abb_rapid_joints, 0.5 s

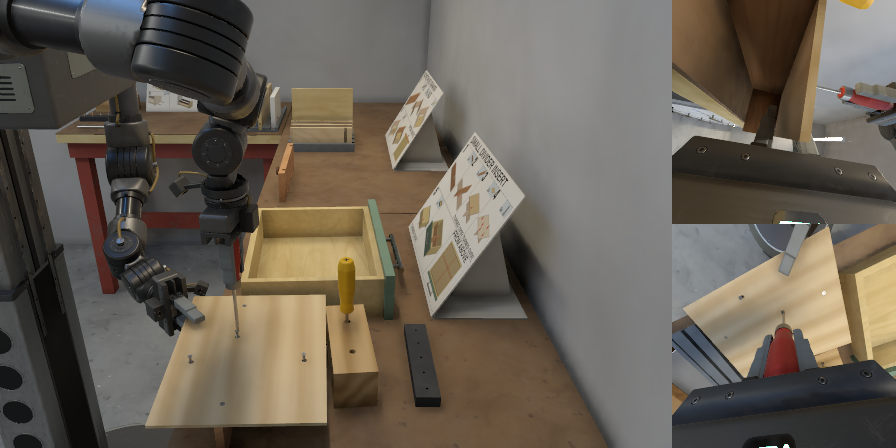R joints 88 30 -117 126 -67 -18 -168, 383 -210 1019, 1 0 -100, 16 99 1, 27. L joints 0 -1 -79 63 35 22 -76, 303 -172 887, 68 -73 0, 0 0 100, 22. Torso joints 936. Base. Camera 560 -995 1469, -1 91 -42, 100 2 0
T_ROB_R: MoveAbsJ [88.1,29.7,-117.3,125.7,-67.2,-17.9,-168.0], vmax, fine, tool0;
T_ROB_R: g_MoveTo 26.8;
T_ROB_L: MoveAbsJ [-0.5,-1.2,-79.4,63.3,35.0,21.9,-76.2], vmax, fine, tool0;
T_ROB_L: g_MoveTo 21.8;
Set_torso [936.3];
Set_base [0.0,0.0,0.0];

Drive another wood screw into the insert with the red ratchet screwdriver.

T_ROB_R: MoveAbsJ [86.0,29.7,-115.7,124.6,-69.2,-18.7,-106.0], vmax, fine, tool0;
T_ROB_R: g_MoveTo 0.0;
T_ROB_L: MoveAbsJ [-0.5,-1.5,-79.2,62.5,35.0,22.4,-75.9], vmax, fine, tool0;
Set_torso [938.3];
Set_base [-0.2,0.0,0.0];
